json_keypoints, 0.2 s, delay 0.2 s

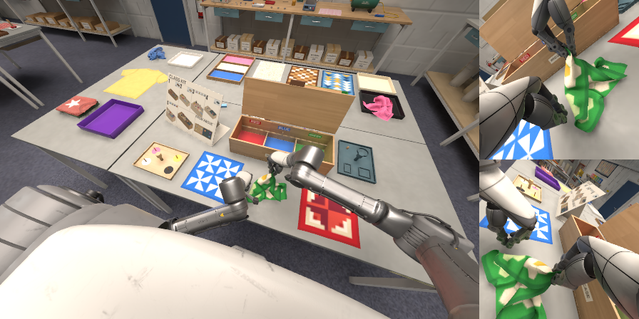R 541 12 98, 0 0 -100, 51 86 0, 0, tips 17 40 136, 25 54 136, 7 54 137, -12 51 131. L 436 111 47, 0 0 -100, -100 0 0, 0, tips 17 -44 135, 25 -53 135, 7 -54 135, -11 -55 131. Base. Head 20 54. Camera 123 25 744, 54 20 -82, 34 -94 0
{"right": {"points": [541.2, 12.4, 218.4, 535.7, 3.4, 98.5, 545.8, 20.7, 98.4], "thumb": [16.7, 40.2, 135.8], "index": [24.7, 54.1, 135.6], "middle": [7.2, 54.3, 136.9], "ring": [-11.6, 51.4, 131.4]}, "left": {"points": [436.4, 111.1, 166.7, 426.1, 111.2, 46.7, 446.1, 111.2, 46.7], "thumb": [17.3, -43.6, 134.9], "index": [24.6, -53.3, 135.4], "middle": [6.9, -54.2, 135.1], "ring": [-11.1, -55.0, 131.5]}, "base": [0.0, 0.0, 0.000], "head": [0.351, 0.951]}

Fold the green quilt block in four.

{"right": {"points": [541.1, 12.6, 218.5, 535.6, 3.5, 98.6, 545.7, 20.8, 98.5], "thumb": [19.7, 64.3, 126.9], "index": [22.1, 43.0, 131.9], "middle": [5.8, 45.9, 132.7], "ring": [-11.6, 51.7, 131.4]}, "left": {"points": [436.9, 110.8, 172.1, 426.3, 111.2, 52.1, 446.3, 111.1, 52.0], "thumb": [18.4, -50.6, 133.1], "index": [24.5, -52.1, 134.5], "middle": [6.8, -53.6, 134.8], "ring": [-11.0, -55.6, 131.5]}, "base": [-0.2, 0.2, 0.001]}
